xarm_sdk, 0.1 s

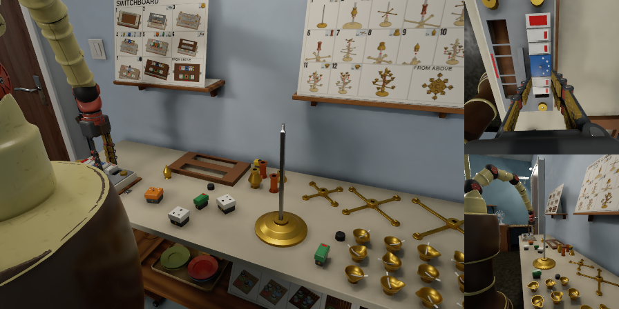R 593 301 72, 0 0 -100, 98 -18 0, 44. Base. Camera -246 -476 593, 85 28 -45, 28 -96 -5
arm.set_servo_cartesian([592.7, 301.1, 72.3, -179.8, -0.1, 79.8])
arm.set_gripper_position(283)
base.move(0.0, 0.0, 0.0)

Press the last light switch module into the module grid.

arm.set_servo_cartesian([592.2, 301.2, 62.3, -179.9, -0.2, 79.8])
arm.set_gripper_position(228)
